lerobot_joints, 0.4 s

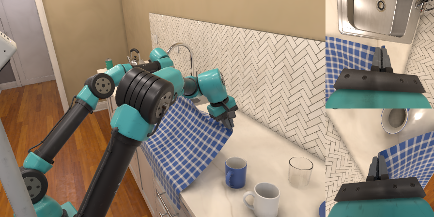R joints -18 29 93 -41 58 147, 682 -198 1133, 28 -18 -94, -89 31 -32, 3. L joints -3 51 45 -45 63 87, 867 387 1137, 41 34 -85, 90 -33 30, 2. Camera -72 -760 1639, 56 71 -42, 76 -65 -9
{"right_j1.pos": -18.4, "right_j2.pos": 29.1, "right_j3.pos": 92.6, "right_j4.pos": -40.6, "right_j5.pos": 58.1, "right_j6.pos": 147.3, "right_grip.pos": 3, "left_j1.pos": -3.1, "left_j2.pos": 51.3, "left_j3.pos": 45.2, "left_j4.pos": -45.2, "left_j5.pos": 63.4, "left_j6.pos": 86.6, "left_grip.pos": 3}

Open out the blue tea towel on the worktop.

{"right_j1.pos": -18.4, "right_j2.pos": 29.0, "right_j3.pos": 92.6, "right_j4.pos": -40.6, "right_j5.pos": 58.1, "right_j6.pos": 147.4, "right_grip.pos": 6, "left_j1.pos": -3.1, "left_j2.pos": 51.3, "left_j3.pos": 45.3, "left_j4.pos": -45.2, "left_j5.pos": 63.3, "left_j6.pos": 86.7, "left_grip.pos": 0}
